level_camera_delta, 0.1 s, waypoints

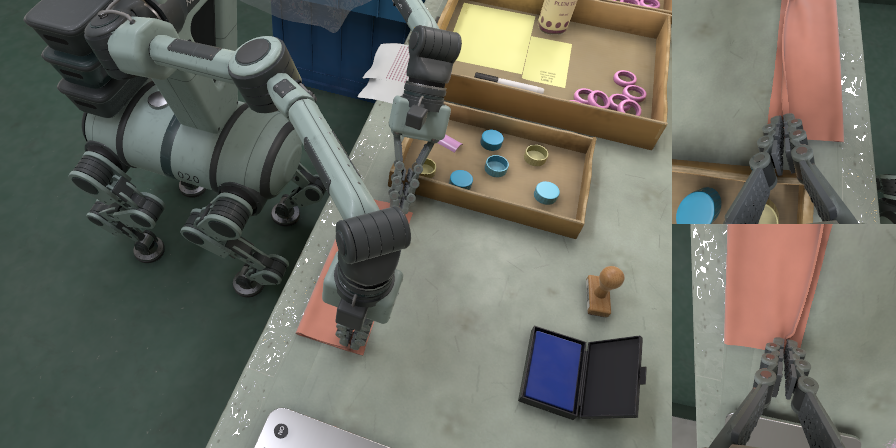R 24 723 346, -6 100 2, 93 6 -35, 3. L 106 722 582, -17 80 -58, -98 -15 9, 2. Camera 1500, 0 80 60, 100 0 0

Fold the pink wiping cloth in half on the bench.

R502499499500500500523 L502499500500500500524
